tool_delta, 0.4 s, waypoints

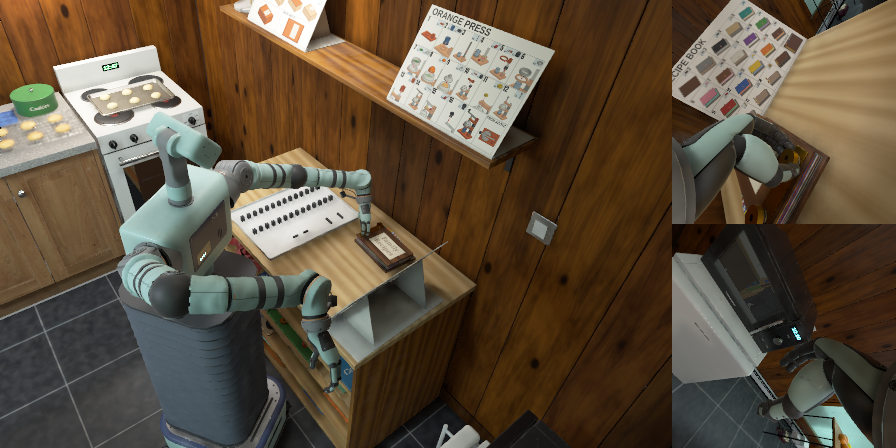R -2 992 628, -23 95 -18, 59 -1 -81, 55, tips 13 6 105, 18 73 105, 4 74 106. L 150 1331 1506, 0 100 0, -26 0 97, 15, tips 11 -25 104, 20 -52 104, 5 -55 105. Base. Camera 1391, 2 65 76, 100 -3 0

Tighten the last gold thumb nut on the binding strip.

R500501500501500500501t500500500i500500500m500500500 L499500499500500502502t500501500i500498500m500498500 B499500500
